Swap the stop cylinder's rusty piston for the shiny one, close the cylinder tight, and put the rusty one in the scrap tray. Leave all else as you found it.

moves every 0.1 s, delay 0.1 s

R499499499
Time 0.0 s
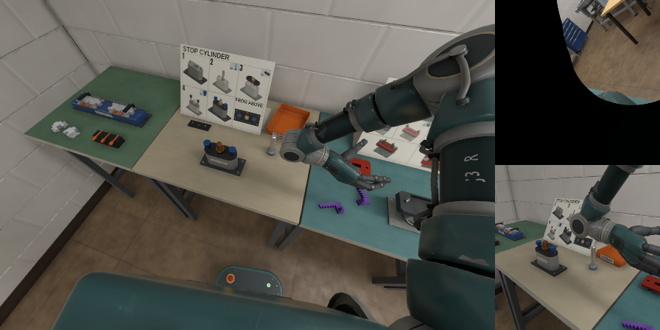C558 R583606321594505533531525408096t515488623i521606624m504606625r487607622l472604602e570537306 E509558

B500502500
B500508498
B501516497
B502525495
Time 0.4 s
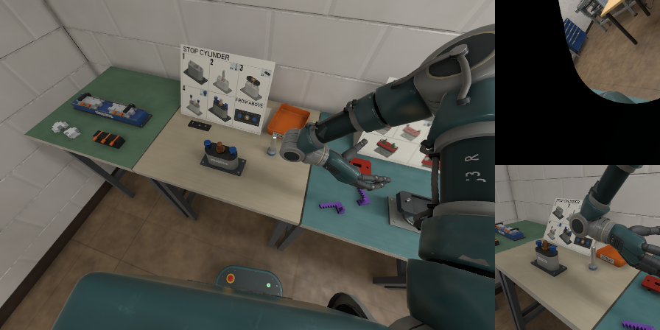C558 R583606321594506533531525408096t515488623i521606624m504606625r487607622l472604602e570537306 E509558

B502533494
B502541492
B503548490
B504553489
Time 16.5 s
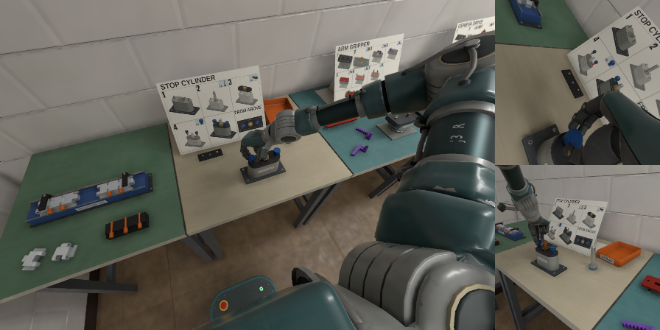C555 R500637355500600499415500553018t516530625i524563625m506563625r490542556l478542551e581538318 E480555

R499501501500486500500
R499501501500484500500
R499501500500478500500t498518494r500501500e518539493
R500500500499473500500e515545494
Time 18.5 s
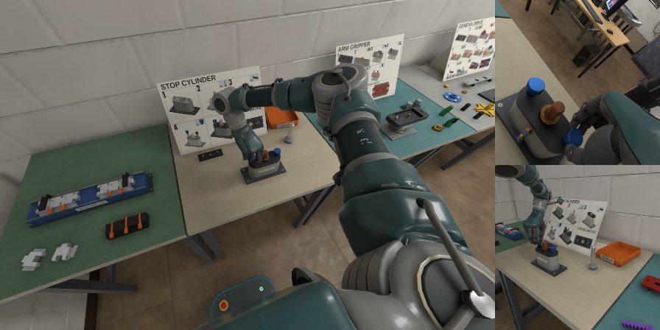C555 R501637355500600500573501431018t514530624i524563625m506564625r490543556l478542551e543557332 E480555

hold
R499500498500500499500
Rt500514496i498493498m500493497
R499499497500503500500t500506499i499497499m500497499
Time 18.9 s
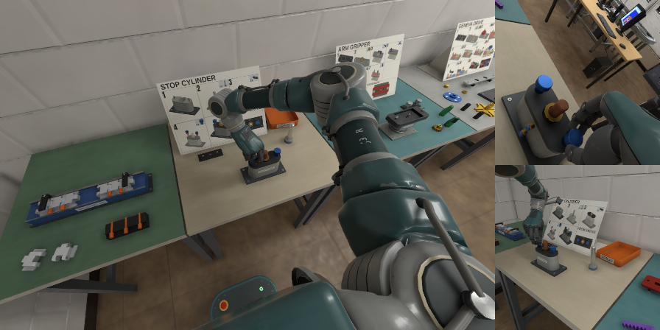C555 R501637355500600499579500438018t514530624i525563625m506564625r490543556l478542551e542557332 E480555

R499497497500506500500t500499500i500501500m500501500
R498495498500511500500t500499500e500499500
R498493498500517500500t500499500i500502500m500502500e501497500
R498493498501531500500t500499500i500502500m500503500
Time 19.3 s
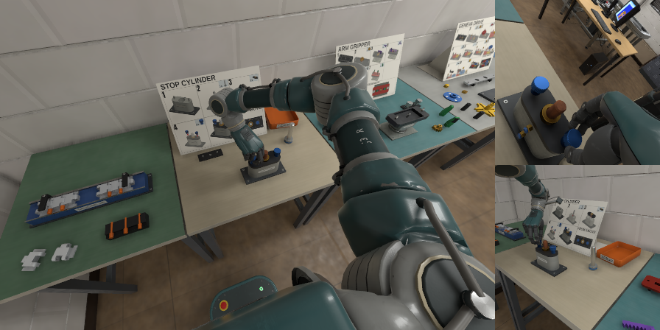C555 R501636355500600500575500434021t514528625i524564625m506565625r490543556l478542551e543557332 E480555

R500496498501546500500t500496500i500504500m500505500
R501499499500555500500t500495500i500507500m500505500r500500503l500500503e524509496
R501501500500558500500t501496500i499505500r500498506l500499504
R500500499500558500500r500499504l501497506e537503491
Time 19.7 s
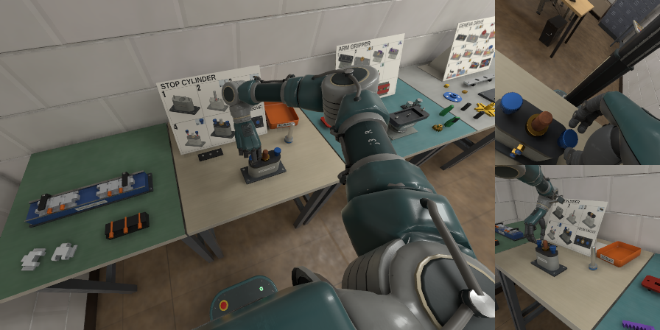C555 R501634355500600500525500403029t514525625i525569626m506570625r490543557l478542551e549558331 E480555

R500500498500558500500t501499500r500498506l500498503
R500498499500558500500
R500499499500558500500r500498503l500500502e547498481
R500499499501558500500r500500502
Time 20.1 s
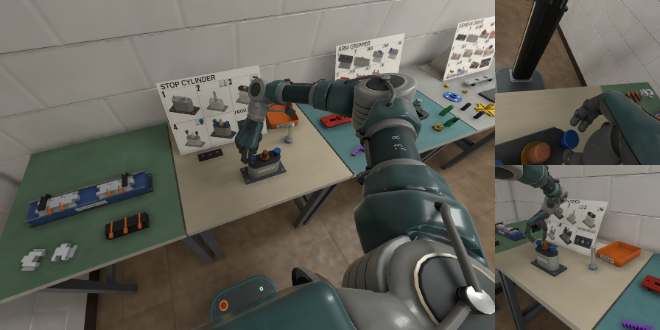C555 R500634355501600500447500415033t515523624i524571625m506571625r490541564l478540556e565559326 E480555

R499499498501557500500e543490477
R499499498501552501500r500500501l501500501
R499499499501546501500
R499500499501542500500
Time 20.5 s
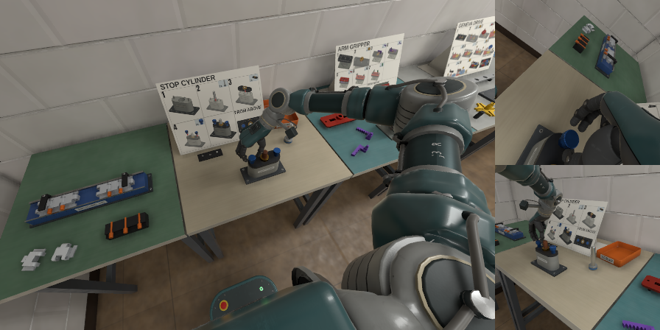C555 R500634355501600499403501477033t515523624i524571625m506571625r490540566l478540558e582555318 E480555

R499500499501535500500l500499501
R499499498501528500500e501473498
R499499498501525500500
R499498498500524500500e500487499
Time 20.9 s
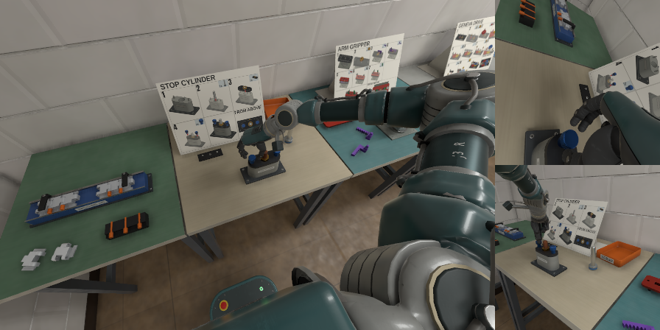C555 R500635355500600500404500526033t515523624i524571625m506571625r490540566l479539559e586548315 E480555

R499500497500525500500
R501500498500527500500
R499499499501529500500
R499499499501530500500
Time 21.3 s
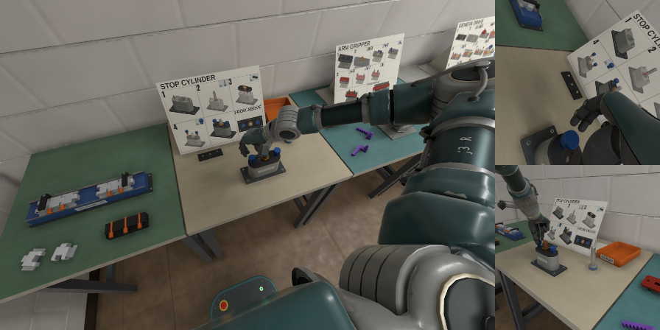C555 R500634355500600500415500553033t515523624i524571625m506571625r490540566l479539560e587546314 E480555

R498499499501534500500
R499499500500543500500
R499500499500551500500e475510518
R498500499500556499500
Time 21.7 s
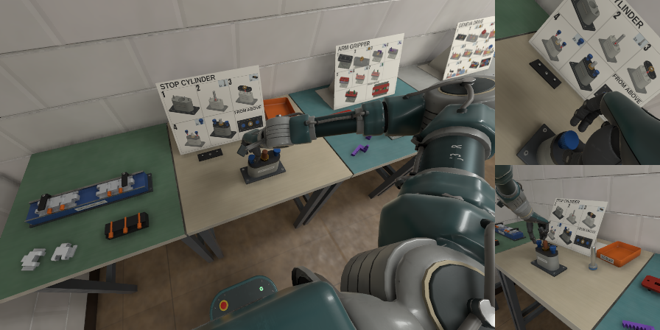C555 R500634355500600500447500585033t515523624i524571625m506571625r490540566l479539560e586553315 E480555

R498499499501557499500
R499500498500558499500e455513523
R500500498500558499500
R499500498500558499500e456515516
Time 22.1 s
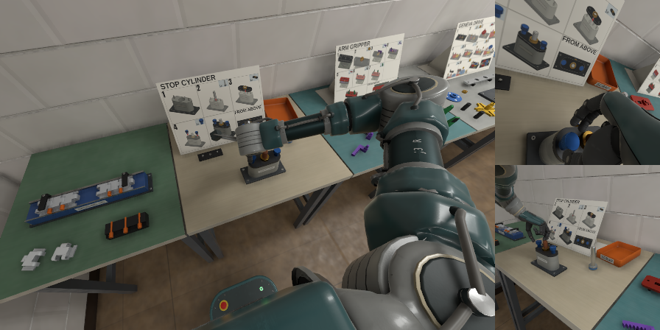C555 R500634355499600500531500595033t515523624i524571625m506571625r490540566l479539560e571558324 E480555

R499500497499558499500
R499500497499558499500e464511509
R501502497498554499500m500501500e468500508
R500505498499540499500e473492507
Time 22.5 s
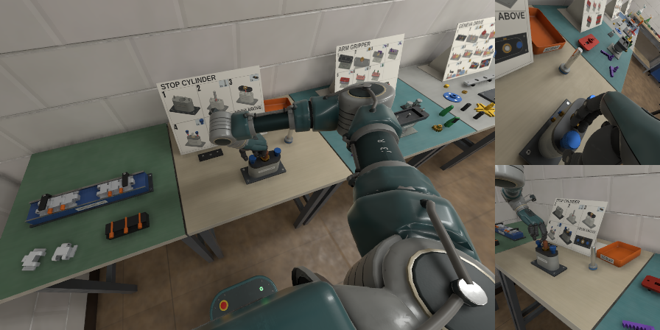C555 R501634355499600500590501543033t515523624i524571625m506570625r490540566l479539560e556564329 E480555

R500507499500526499500e483493504
R499505499500512500500e491496502
R500502499500504500500
hold
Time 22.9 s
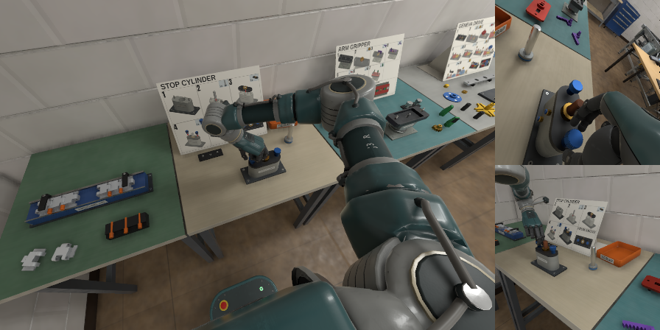C555 R501637355500600500600500504033t515523624i523571625m506571625r490540566l479539560e548561331 E480555

hold
Rt500502500i500499500m500499500
Rt500505500i500495500m500495500
Rt500505500
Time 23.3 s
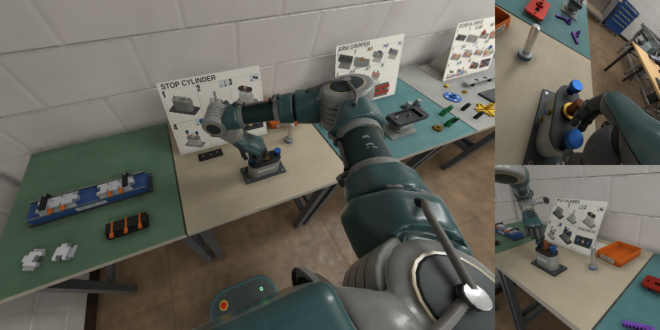C555 R501637355500600500600500503032t515524624i523570625m506571625r490540566l479539560e548561331 E480555

Rt500505500i500495500m500495500
Rt500505500i500495500m500495500
Rt500500499i500495500m500495500
R499499498500499500500t500499500i500495500m500500499
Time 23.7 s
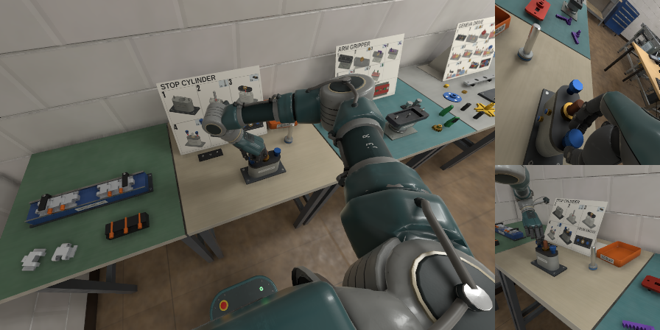C555 R501637355500600500600500503022t515528625i523565625m506565625r490540566l479539560e548561331 E480555

R499499499500484500500t500507498i500498499m500498499
R499499499500463500500t501515497i499496498m500495498r500500497l501501498
R499499499500448500500t501518495i499494497m500493497e522485497
R500499498500444501500m500492497r500500497l501500497
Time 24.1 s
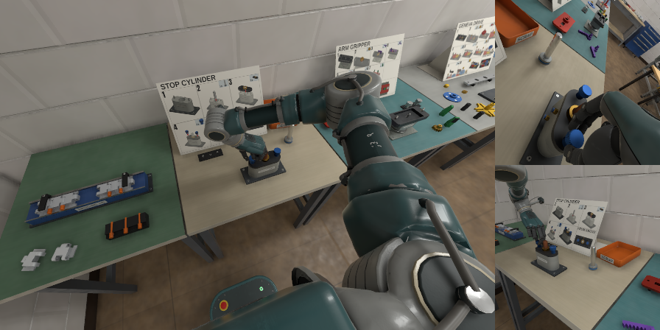C555 R501637355500600500594500535019t516529624i524563625m506564625r490540565l479539558e550560331 E480555

R501499500500443501500t499516495i499492498r500500497l500500497e533481492
R501499501500442501500m500492497r500500497
R500499500500443500500r500500497l500500498
R500499500500443500500i499494498r500500497l501501498e547488480
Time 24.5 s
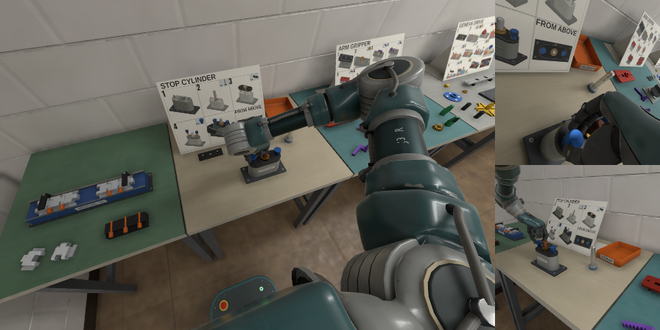C555 R501636355500600499540501591018t517529624i524562625m506563625r490540561l479540555e563552328 E480555

R500499500500443501500e549496475
R501499500500443501500t498517495m500494498r500501497l500501498
R501499501501446501500
R501500501500449501500e521484485
